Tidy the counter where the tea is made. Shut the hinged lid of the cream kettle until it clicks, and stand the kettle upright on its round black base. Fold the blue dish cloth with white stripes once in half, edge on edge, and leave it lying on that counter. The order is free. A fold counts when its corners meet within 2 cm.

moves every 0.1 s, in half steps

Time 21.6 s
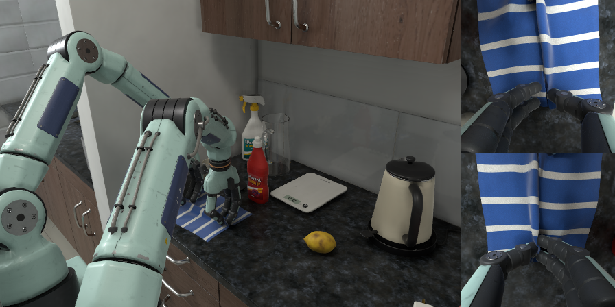C526 R486672501501600506572495569000t500488677i515506679m485506679e469566418 L456672534505600501428504431011t500529675i515497678m485493678e403545488

Rt500509496i500491496m500492496 L500508498m500502500
Ri500491496m500491496 Lt500499500i500503499m500501499
Rt500509496 Lt500495499i500505497m500503498
Lt500493499i500507497m500505498
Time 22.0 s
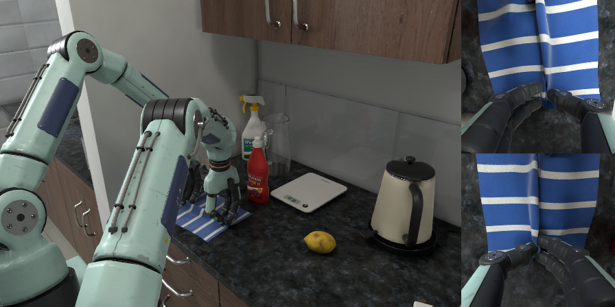C526 R486672501501600506572495569000t500489676i515505679m485505678e469566418 L456672534505600500428504431004t500525674i515501676m485496677e403545488

Li500505498
hold
Lt500498500m500503499
Lt500498500
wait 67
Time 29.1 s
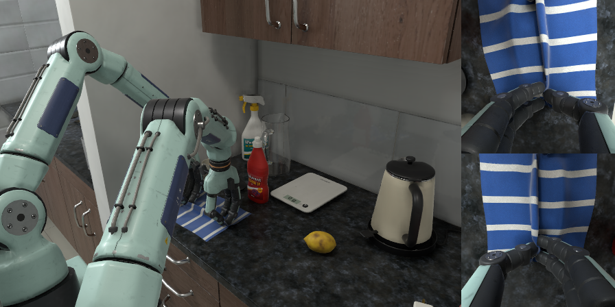C526 R486672501501600506572495569000t500489676i515505679m485505678e469566418 L456673534506600500428504431000t500521674i515503676m485501675e403545488

R502496500 L500492502
R502482500 L500478502
R502468500 L502464500t500498500m500501500
R500462498 L500462498
